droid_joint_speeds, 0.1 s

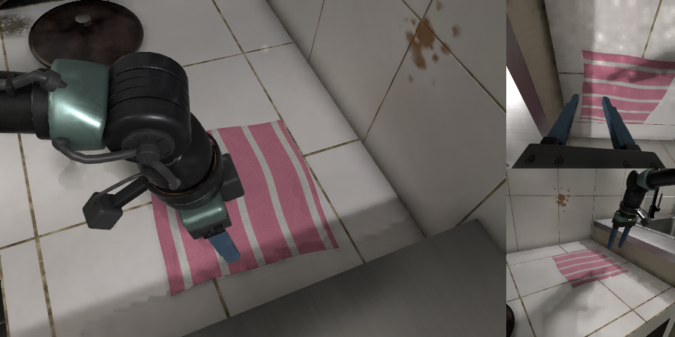R joints 25 34 -13 49 10 -67 -12, 581 -161 87, 26 -2 -97, 7 100 0, 45. Torso joints 806. Camera 487 -367 559, 28 49 -83, 92 -39 9

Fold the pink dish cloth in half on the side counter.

[-0.17, 0.35, 0.01, -0.78, 0.01, 0.52, 0.08, 0.44, 0.000]
